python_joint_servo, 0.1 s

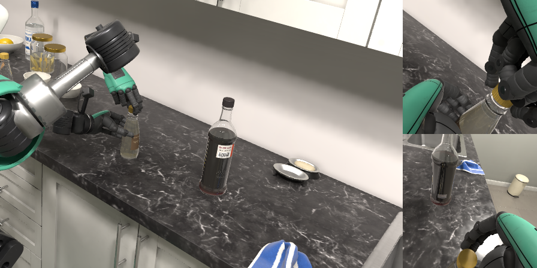R joints 132 14 -122 87 -77 109 -3, 517 -142 170, 33 -14 -93, -40 -92 0, 26, tips 10 26 123, 24 65 125, 9 69 126, -10 42 56, -22 42 51. L joints 62 11 -80 107 -14 -87 153, 515 -138 93, 64 -67 -37, -72 -70 0, 41, tips 15 -17 124, 21 -72 125, 4 -75 126, -12 -72 121, -28 -68 109. Torso joints 254. Camera -452 -1014 706, 77 49 -41, 59 -80 15
right.servo_j([2.305, 0.252, -2.124, 1.511, -1.341, 1.901, -0.058])
right.gripper.move(0.026)
right.move_thumb(0.010, 0.026, 0.123)
right.move_index(0.024, 0.065, 0.125)
right.move_middle(0.009, 0.069, 0.126)
right.move_ring(-0.010, 0.042, 0.056)
right.move_little(-0.022, 0.042, 0.051)
left.servo_j([1.079, 0.190, -1.395, 1.876, -0.241, -1.522, 2.671])
left.gripper.move(0.041)
left.move_thumb(0.015, -0.017, 0.124)
left.move_index(0.021, -0.072, 0.125)
left.move_middle(0.004, -0.075, 0.126)
left.move_ring(-0.012, -0.072, 0.121)
left.move_little(-0.028, -0.068, 0.109)
torso.move(0.254)

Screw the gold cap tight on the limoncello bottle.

right.servo_j([2.352, 0.308, -2.133, 1.636, -1.419, 1.815, -0.175])
right.gripper.move(0.044)
right.move_thumb(0.013, 0.017, 0.124)
right.move_index(0.024, 0.076, 0.125)
right.move_middle(0.007, 0.077, 0.126)
right.move_ring(-0.010, 0.041, 0.061)
right.move_little(-0.022, 0.040, 0.055)
left.servo_j([1.077, 0.188, -1.396, 1.872, -0.242, -1.523, 2.673])
left.gripper.move(0.026)
left.move_thumb(0.017, -0.054, 0.112)
left.move_index(0.019, -0.053, 0.120)
left.move_middle(0.005, -0.060, 0.121)
left.move_ring(-0.012, -0.068, 0.121)
